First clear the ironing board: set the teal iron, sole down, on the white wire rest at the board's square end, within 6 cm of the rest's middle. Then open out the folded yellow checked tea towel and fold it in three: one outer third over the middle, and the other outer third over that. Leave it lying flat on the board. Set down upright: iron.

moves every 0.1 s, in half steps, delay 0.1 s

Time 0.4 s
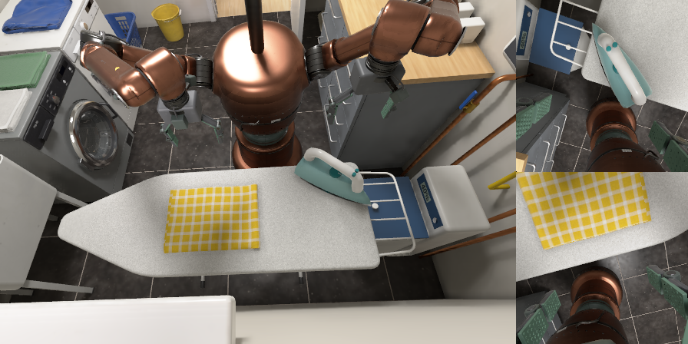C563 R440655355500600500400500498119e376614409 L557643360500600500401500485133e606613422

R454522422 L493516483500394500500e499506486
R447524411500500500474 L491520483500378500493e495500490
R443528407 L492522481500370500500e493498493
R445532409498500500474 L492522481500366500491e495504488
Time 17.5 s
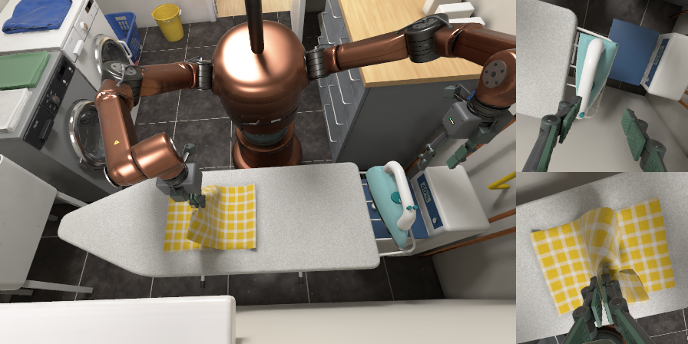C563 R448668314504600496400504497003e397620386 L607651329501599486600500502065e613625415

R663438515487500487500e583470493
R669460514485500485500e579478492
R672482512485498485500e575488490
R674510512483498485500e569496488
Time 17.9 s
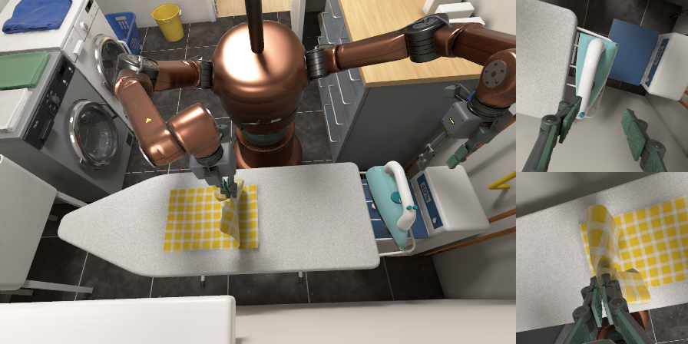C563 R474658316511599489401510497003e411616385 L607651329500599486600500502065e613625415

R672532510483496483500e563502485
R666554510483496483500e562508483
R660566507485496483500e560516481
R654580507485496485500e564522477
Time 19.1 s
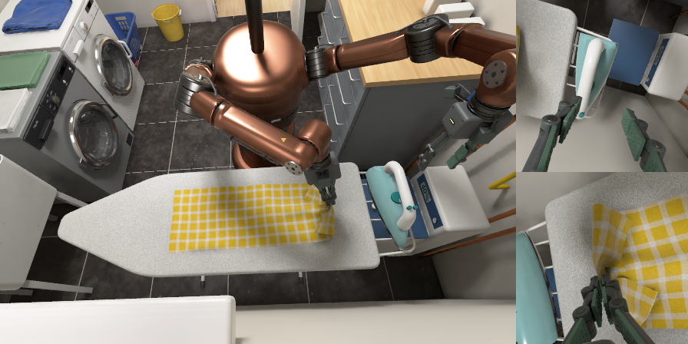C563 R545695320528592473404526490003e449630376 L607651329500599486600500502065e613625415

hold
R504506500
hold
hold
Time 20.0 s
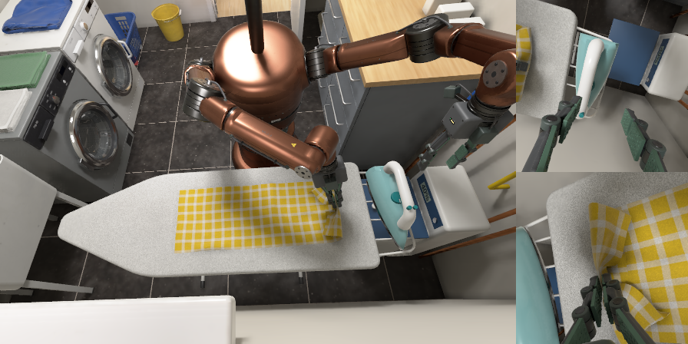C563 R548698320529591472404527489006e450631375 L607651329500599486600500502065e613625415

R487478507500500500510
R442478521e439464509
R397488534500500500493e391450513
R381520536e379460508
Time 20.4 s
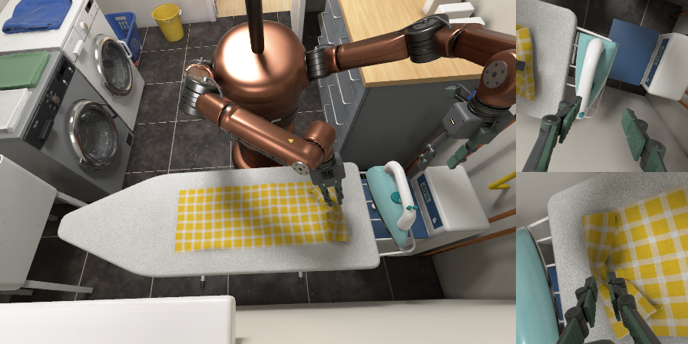C563 R542695322529591471404527489015e443626377 L607652329500599486600500502065e613625415

R401550532e404482502
R466556523e470502496
R533540517e529512494
R577516512e570514498
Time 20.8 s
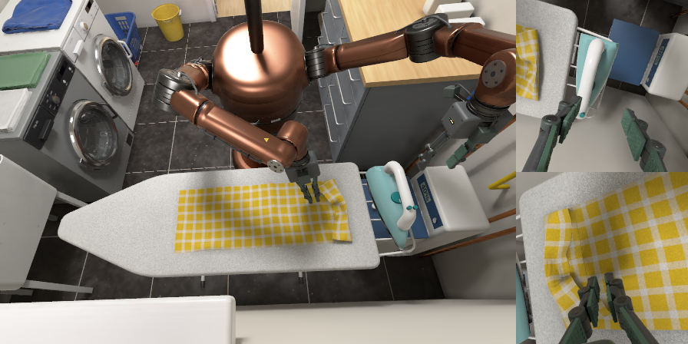C563 R532702326530591471404527489012e433624377 L607651328500599486600500502065e613625415

R595504512e586520499
R598500510e592520504
R599500510e594522508
R599498510e594526510
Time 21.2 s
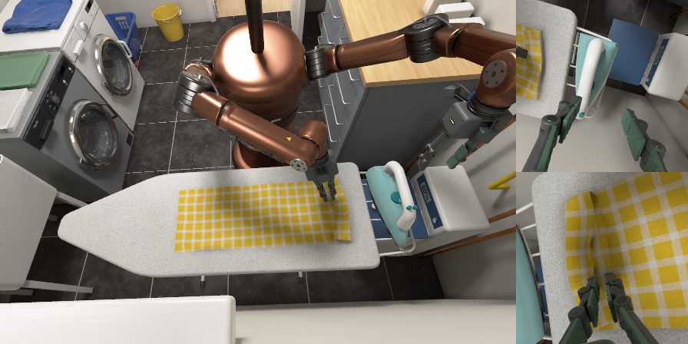C563 R548703328529592472404527489012e448628377 L607651328500599486600500502065e613625415

R597494512500500498506e591526514
R577472510
R548444508500500498515
R494414505500500500500
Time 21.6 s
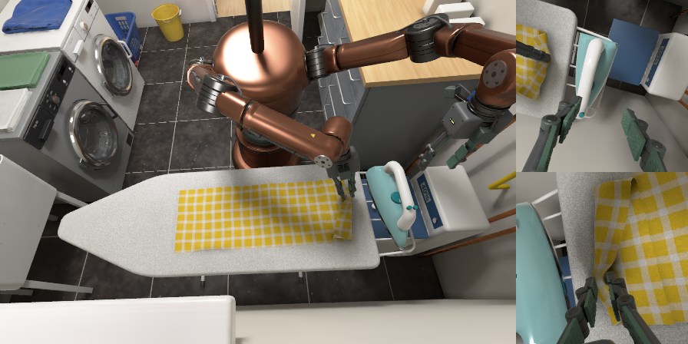C563 R562699329529592473404527490023e461631379 L607652328500599486600500502065e613625415

R437404505502500504508
R383424504505502506500
R351454506509502509504e378452498
R333478504513502511500e368462497
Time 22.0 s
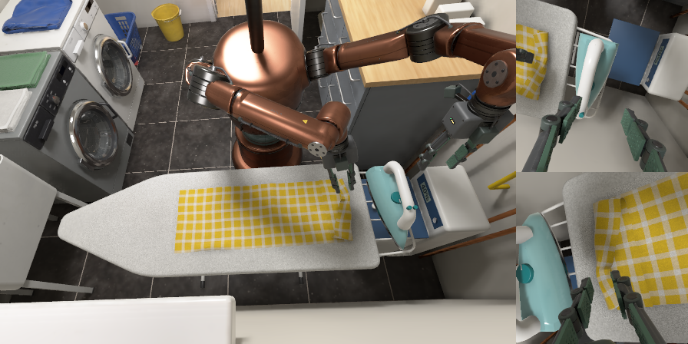C563 R548686330526593474404525491034e450623380 L607651329500599486600500502065e613625415

R327486502513502511504e365470501
R323490504513502513500e367478505
R323490504513502513504e373484510 L496498502500502500500
R323492503513502513500e376488516 L482506503500510500500
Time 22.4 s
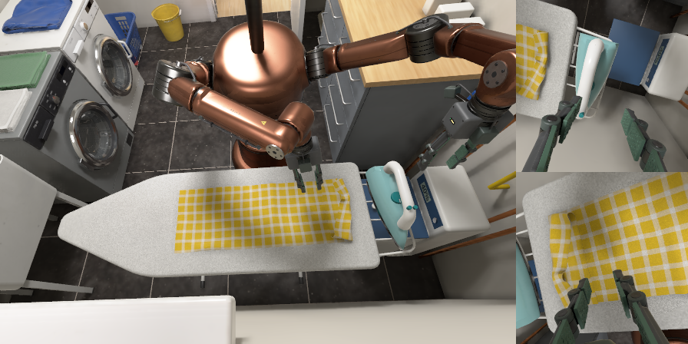C563 R523684330521595479402520493039e433619380 L607651329500599486600500502065e613625415

R323492504513502513504e380494520 L464518501502522498500
R323492504513502513500e384500523 L434536503504540494500
R323492504515502513505e387504527 L405550502505556492503
R323492504515502513500e393508529 L379564504507570493500
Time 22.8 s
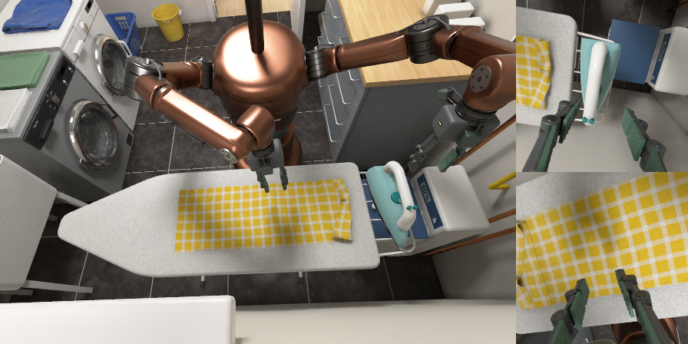C563 R492683330514598486401514495049e407618384 L598656329500599488599498484065e613626415

R323494503513502513504e399510534 L365570503507580493500
R323494504513502515500e405512536 L359574504509584493500
R323494504513502513505e409514539 L357576504508586495500
R323494506513500513500e415516539 L355576504508586497500
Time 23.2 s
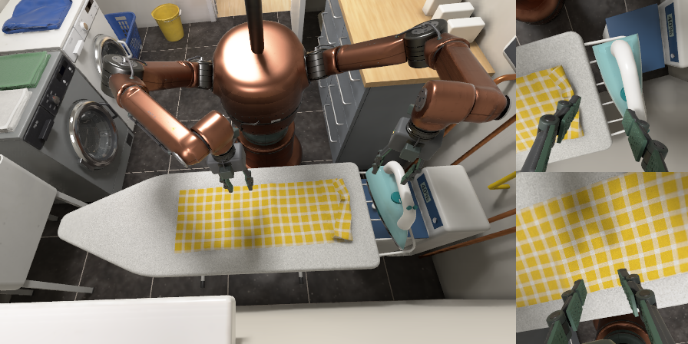C563 R463681330507599492400507497056e390620390 L576668329501600492581495441068e610627410

R323498508511500513500e414520543 L357576504508586497500
R325508510509500511500e414524547 L357578504508586497500
R328518514509500509500e414528551 L357576504508586499500
R336528521e413532555 L365572505508582501500
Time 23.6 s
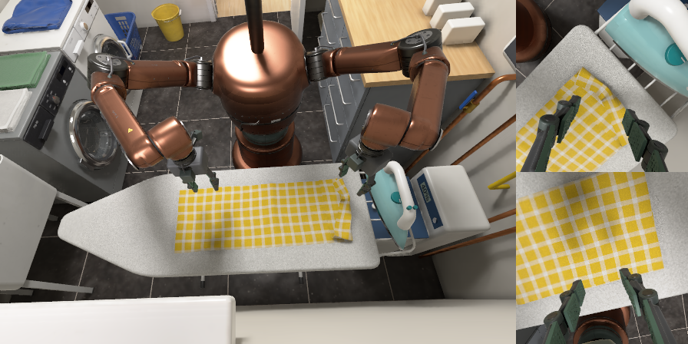C563 R435682331502600498400502497058e376623398 L553681329501600497543497410068e603628400

R352532524 L377564504506574500503
R382530520 L403552504504560502500
R414524517 L430538502504544502500
R451514510 L460522503
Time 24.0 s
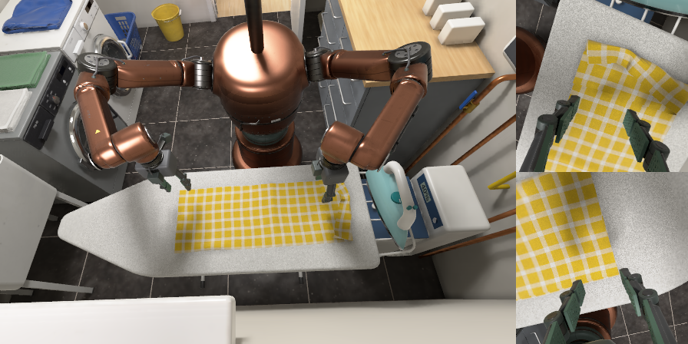C563 R413687334502600499400502497058e363629406 L535690329501600500507500400071e595630392

hold
hold
hold
hold
L500516500498500500500
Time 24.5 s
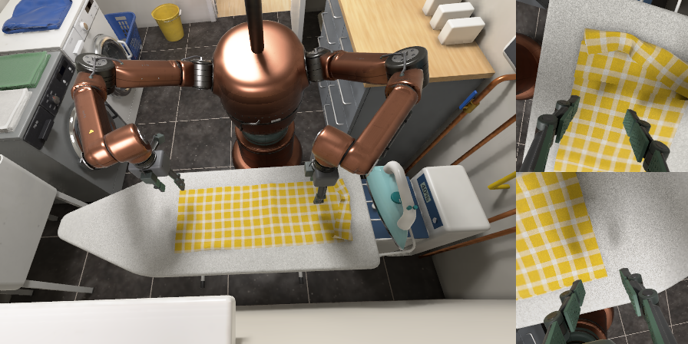C563 R411688335501600500400501497058e362630407 L532692330500600501503501400071e594631390

L500534502
L502554504
L502562506
L502560504e508514497
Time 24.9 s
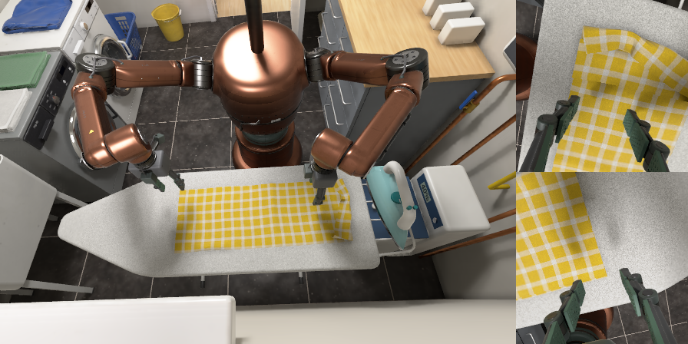C563 R410688335501600500400501497058e362630407 L532696330500600500503500400071e595632390

L502552504500502500500
L500534502
hold
L500506502
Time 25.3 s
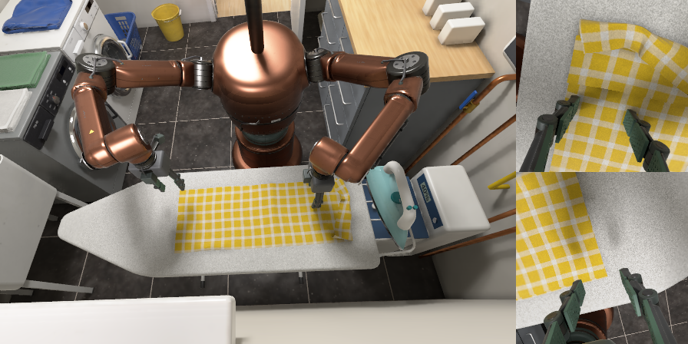C563 R411688335501600500400501497058e362630407 L532705330500600500502500400071e596635389

hold
hold
L500500496498500500490
L501500490498500500490
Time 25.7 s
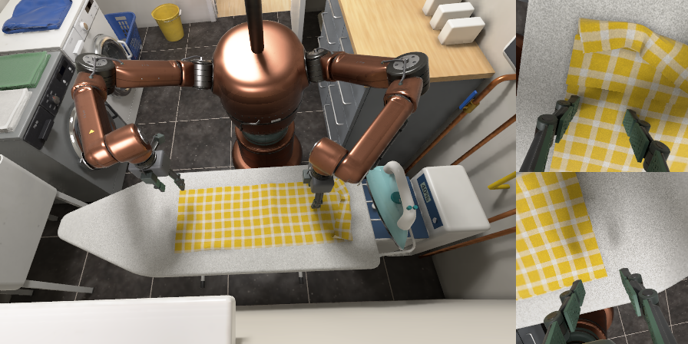C563 R411688335501600500400501497058e362630407 L532705330500600500502500400071e596635389

L501500484498500500490
L502500480500500500490
L502500480500500500490
L500500480500500500490
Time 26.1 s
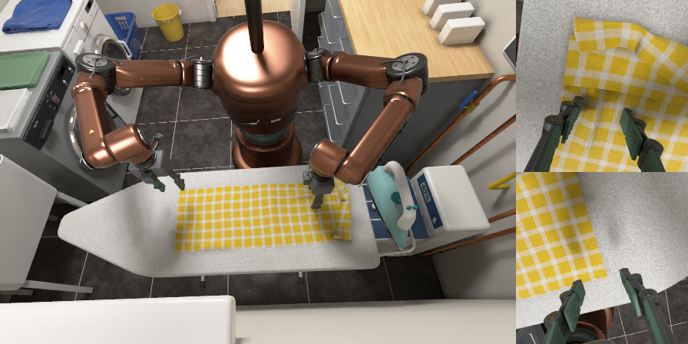C563 R411688335501600500400501497058e362630407 L533705328500600500502500400054e595635388

L499502482498500500490
L499500482498500500490
L501492486498500500490
L501482490500500500490
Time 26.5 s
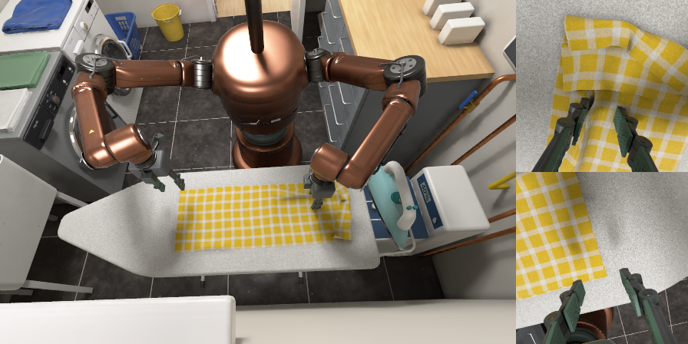C563 R411688335501600500400501497058e362630407 L533705325500600500502500400037e594636387

L500476494500500500490
L500476496500500500487
L500486498
L500494498
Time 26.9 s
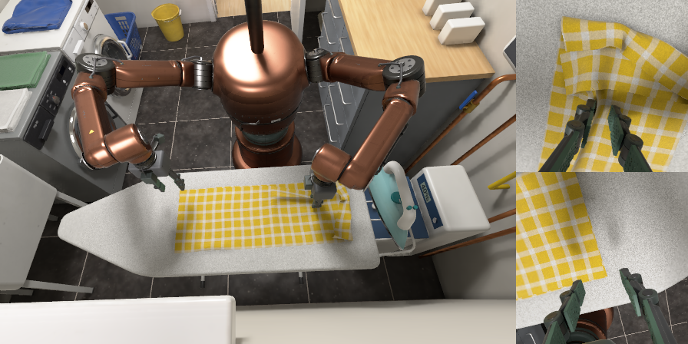C563 R411688335501600500400501497058e362630407 L533702324500600500502500400017e593635387

hold
L500498500498500500484
hold
hold
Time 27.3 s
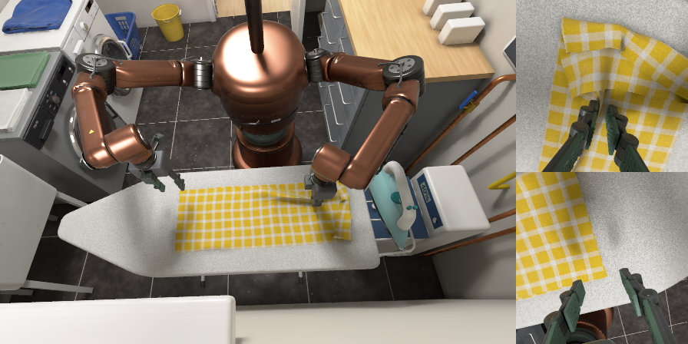C563 R411688335501600500400501497058e362630407 L533701324500600500502500400009e593635387

hold
hold
hold
hold
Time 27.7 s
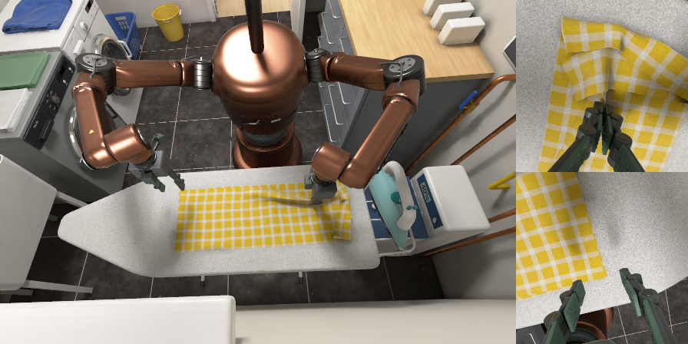C563 R411688335501600500400501497058e362630407 L533701323500600499502499400002e593635387

L500492500
L500482500
L500466502
L500456502
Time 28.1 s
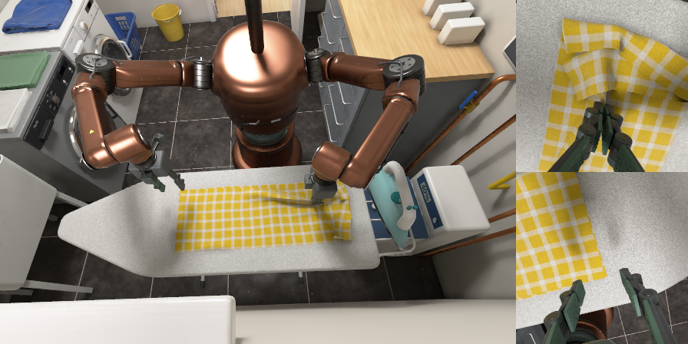C563 R411688335501600500400501497058e362630407 L533699323500600499502499400002e593634387

L500462502
hold
L500492500
hold
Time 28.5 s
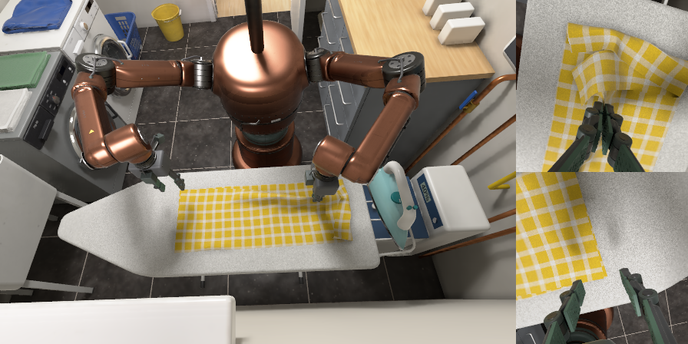C563 R411688335501600500400501497058e362630407 L533695324500600499502499400002e592633388

hold
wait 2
L504480496502508500500
L509458491502516500500
L516420479500532500500e480478502
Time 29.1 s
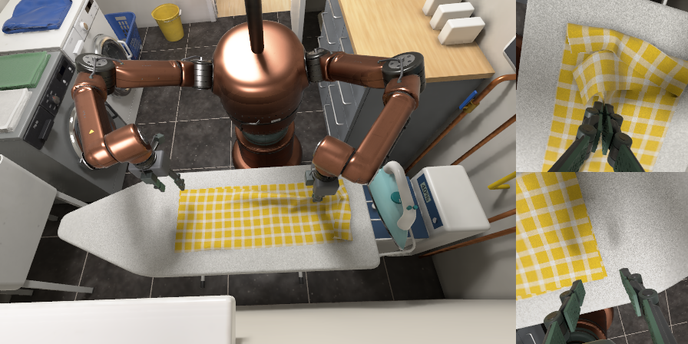C563 R411688335501600500400501497058e362630407 L533693323500600500500500400002e591632387

L521394466498546500500e468472499
L523380438494558498500
L522384407488564497500
L516412377480566494500
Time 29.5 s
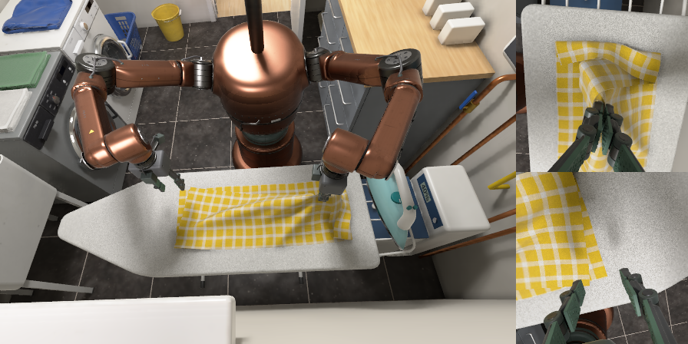C563 R411687335501600499400501497058e362630407 L536677316500600499474499403002e584629386

L512444354473564492500
L513490345465562489500
L513532345461558487500
L514570353461556485500
